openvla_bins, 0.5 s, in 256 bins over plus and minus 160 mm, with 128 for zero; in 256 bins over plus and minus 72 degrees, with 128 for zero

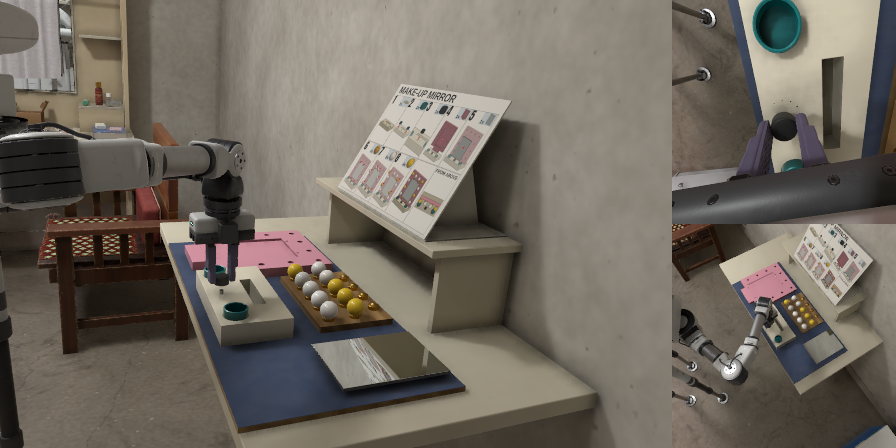R -216 97 1073, -7 96 28, 88 -7 47, 27. Base. Camera 501, 7 -96 -28

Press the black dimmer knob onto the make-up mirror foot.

128 133 128 128 128 128 38 128 128 128
